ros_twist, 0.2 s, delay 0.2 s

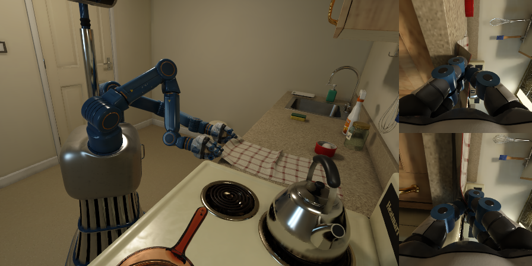R 492 -296 19, 81 -59 -7, 6 -4 100, 0, tips 0 -6 116, 16 8 119, -16 8 120. L 630 -154 18, 74 -67 -7, 5 -4 100, 0, tips 0 6 116, 16 -6 119, -16 -9 120. Camera 157 -1069 471, 28 87 -40, 96 -27 8

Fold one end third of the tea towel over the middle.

right_twist: {linear: {x: 0.003, y: -0.006, z: 0.003}, angular: {x: 0.11, y: 0.15, z: 0.00}}
right_gripper: {position: 0.000}
right_thumb: {thumb_x: 0.000, thumb_y: 0.000, thumb_z: 0.000}
right_index: {index_x: 0.000, index_y: 0.000, index_z: 0.000}
right_middle: {middle_x: 0.000, middle_y: 0.000, middle_z: 0.000}
left_twist: {linear: {x: 0.005, y: -0.003, z: 0.002}, angular: {x: 0.13, y: 0.14, z: 0.00}}
left_gripper: {position: 0.000}
left_thumb: {thumb_x: 0.000, thumb_y: 0.000, thumb_z: 0.000}
left_index: {index_x: 0.000, index_y: 0.000, index_z: 0.000}
left_middle: {middle_x: 0.000, middle_y: 0.000, middle_z: 0.000}
